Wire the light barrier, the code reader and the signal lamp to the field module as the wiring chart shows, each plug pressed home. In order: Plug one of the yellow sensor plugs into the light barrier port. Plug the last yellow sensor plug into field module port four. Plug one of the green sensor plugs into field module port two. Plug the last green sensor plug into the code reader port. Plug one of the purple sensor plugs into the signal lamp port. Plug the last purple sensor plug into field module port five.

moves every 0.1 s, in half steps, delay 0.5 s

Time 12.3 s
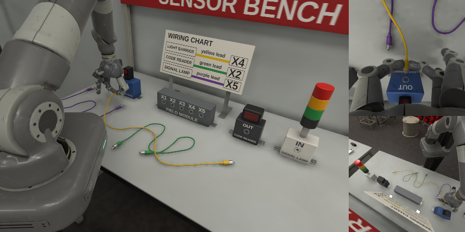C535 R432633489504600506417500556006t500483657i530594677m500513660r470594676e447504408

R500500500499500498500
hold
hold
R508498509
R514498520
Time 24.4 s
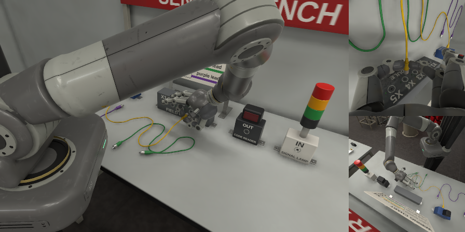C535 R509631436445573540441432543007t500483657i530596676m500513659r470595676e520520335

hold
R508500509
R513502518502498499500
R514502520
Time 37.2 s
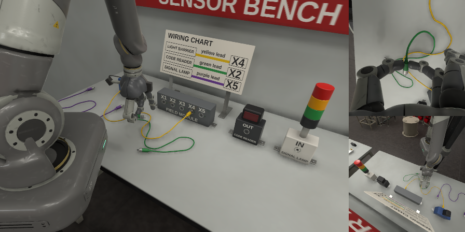C535 R466622424500600501521499598007t500482657i530602673m500512659r470595677e458472367

R530508529513434507500
R530510529512434509500
R531512531510436510500
R539518540507454508500
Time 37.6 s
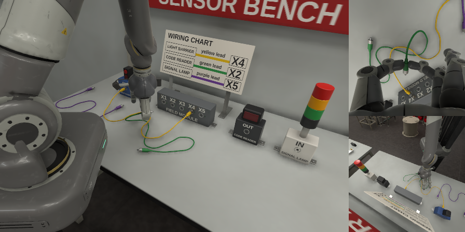C535 R473622431495599511465488593007t500482657i530597675m500512659r470595677e471476363

R545526548505478504500
R541532548503492501500
R533530541
R521522529
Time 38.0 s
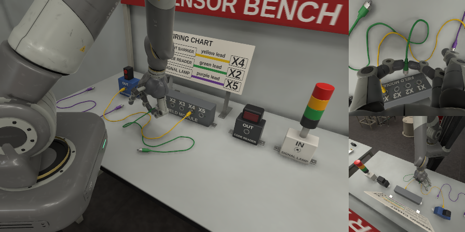C535 R479624438482597514426477563007t500482657i530595676m500512659r470595677e490487358

R513516518
R507508508
R503502501500500500500
hold
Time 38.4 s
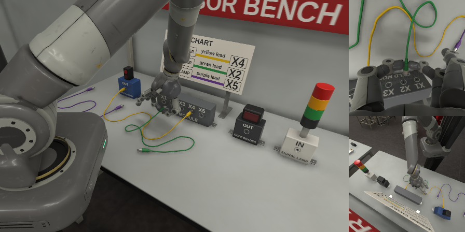C535 R487630447479597514420474554007t500482657i530595676m500512659r470595677e498496362

hold
hold
Ri500512494r500514493
Ri500514492
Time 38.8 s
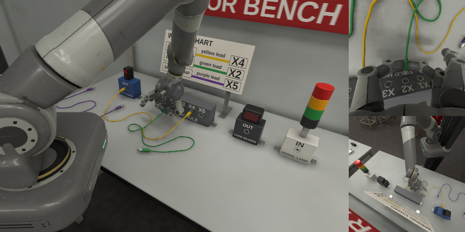C535 R490633450479597514420475554007t500482657i530595676m500512659r470595677e500501366

Ri500514492r500514492
Ri500513491r500512492
Ri500513491r500511492
Ri500512491r500510492
Ri500508494r500507494
Ri500506495r500508493
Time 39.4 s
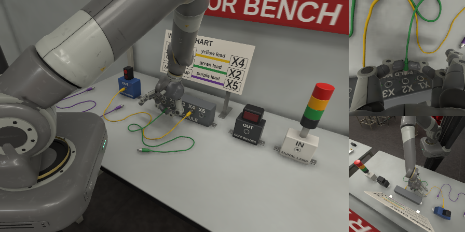C535 R490633450479597514420475554007t500482657i530605671m500512659r470606671e500501366

hold
hold
R505498509500498500500
R511498519
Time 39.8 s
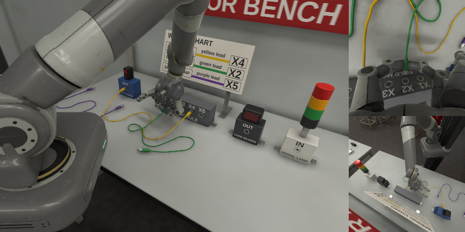C535 R490633450479597514420475554007t500482657i530621660m500512659r470619662e500501366

R514500520
R512500516
R510498513
R506498510
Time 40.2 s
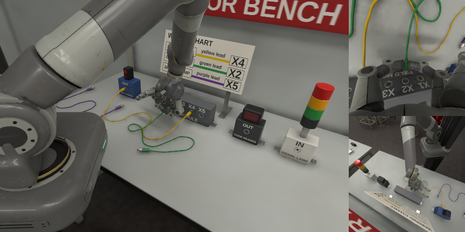C535 R490633451479597514419475554007t500482657i530624657m500512659r470625657e500502366

R508500509
R508500509
R507498512
R510498513502500499500
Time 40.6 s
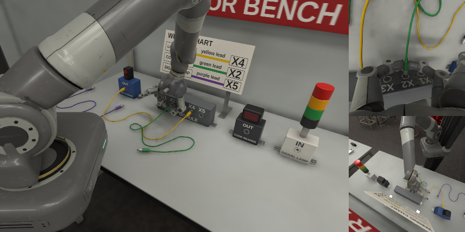C535 R493633455478597514419475553007t500482657i530624657m500512659r470625657e501504368

R512498516
R513498518
R513498518
hold
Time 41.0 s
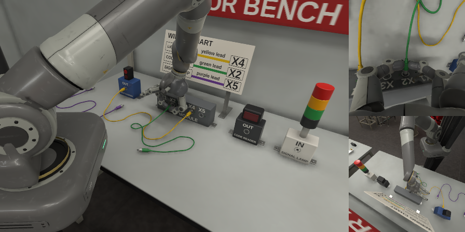C535 R494633457478597513419475553007t500482657i530624657m500512659r470625657e501505370

R503496505
R499498498
R498498497
hold
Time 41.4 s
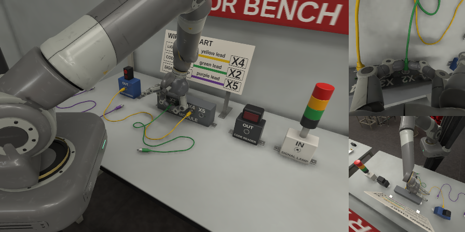C535 R495633458478597514419474553007t500482657i530624657m500512659r470625657e501506370

hold
hold
hold
Rt500507496i500501499m500489494
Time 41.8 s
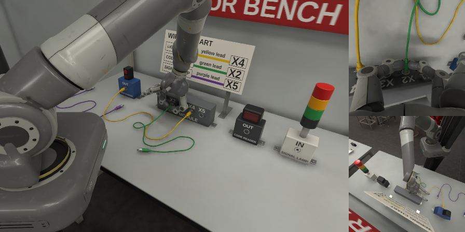C535 R495633458479597514419475553007t500482657i530624657m500512659r470625657e501505370

Rt500501500i500501500m500499500
Rt500498500i500499500m500501500
Rt500497500i500499501m500502500
Rt500496500m500503499
Rt500492500m500509499
Rt500484500m500517500
Rt500483506m500523509
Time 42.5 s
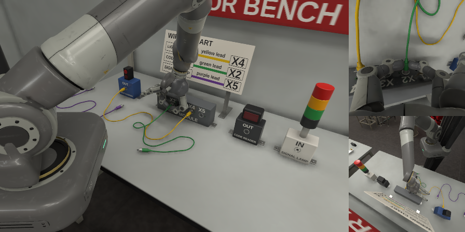C535 R495632458479597514419474553009t500481658i530625657m500514660r470625657e501505370

Rt500479515i500501500m500527518
Rt500475517m500523515
Rt500478511m500517507
Rt500507495m500485485
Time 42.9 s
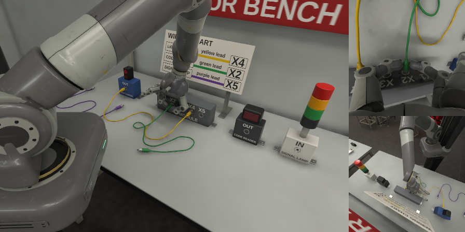C535 R495632457479597514419474553025t500474658i530624657m500522659r470625657e501505370

Rt500525484m500482484
Rt500513495m500483487
Rt500490505m500489495
Rt500488510m500490499
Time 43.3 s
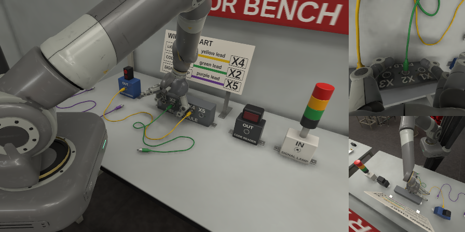C535 R495632457479597514419475553080t500448674i530624658m500551676r470625657e501505370

Rt500498498m500494499
Rt500512488m500496500
Rt500517486m500498500
Rt500515490
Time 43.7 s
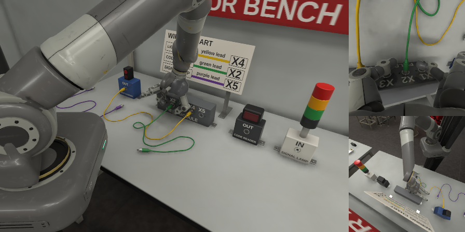C535 R495632457479597514419475553048t500460668i530623658m500532661r470625657e501505370

Rt500509494
hold
Rt500503500i500502498
R501490497
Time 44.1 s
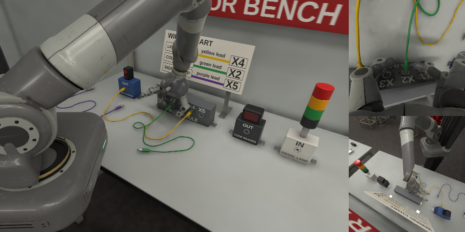C535 R495632457479597514419474553037t500464664i530623658m500524660r470625657e501505370

R503476494
R500468484500492500500
R495466475498478497500
R488470463496462493500
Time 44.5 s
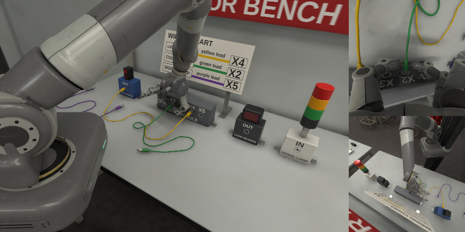C535 R495632457479597514419475553028t500472657i530623658m500523660r470625657e501505370

R482472453495450491500
R480474440495440487500
R476476429497432486500
R472482422498430485500
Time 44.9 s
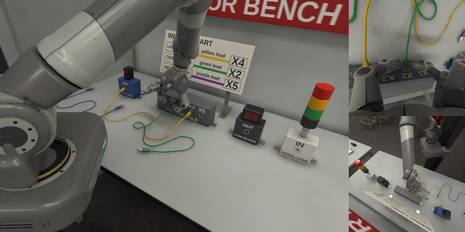C535 R495626454479597512415476547026t500474658i530623659m500523660r470625657e500501366

R471486416500430484500
R469492412501430486500
R467498413504430486500
R471502416504430491500
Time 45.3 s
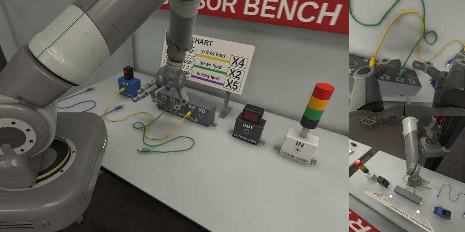C535 R490621441485599502401485505026t500474658i530623659m500523660r470625657e496493361

R473506419502430495500
R475512427501430497500
R477518435500430500500
R482520448498436501500
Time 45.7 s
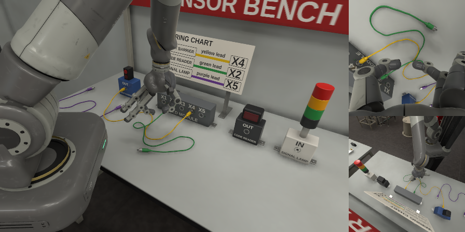C535 R483619422497600499412497453026t500474658i530623659m500523660r470625657e488482350

R488520463498442501500
R492518477498450501500
R495516487500462500500
R497512495500474500500
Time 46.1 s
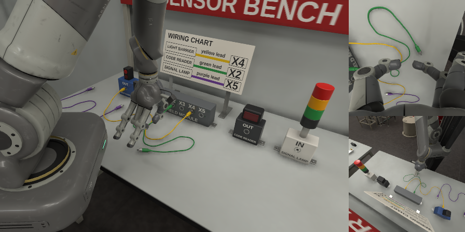C535 R478621406500600501449501414026t500474658i530623659m500523660r470625657e485478341

R498508497500482500500
R499504498500490500500
hold
hold
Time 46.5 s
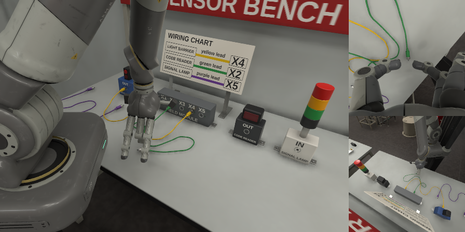C535 R476625400500600500483500401026t500474658i530623659m500523660r470625657e487479338

hold
hold
R502512499
R502526499
